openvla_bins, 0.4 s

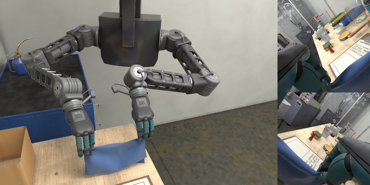R -159 189 648, 8 97 24, 49 17 -85, 0, tips 14 38 125, 22 48 125, 4 48 126, -12 47 121. L 10 155 702, 8 97 24, -22 -22 95, 0, tips 16 -34 123, 21 -47 125, 5 -41 122, -13 -47 122. Base. Camera 1515, 4 -86 -52

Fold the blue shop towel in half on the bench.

113 133 160 123 123 123 1 128 128 128 128 128 128 128 128 128 128 128 128 110 122 158 143 119 130 0 128 128 128 128 128 128 128 128 128 128 128 128 128 128 128
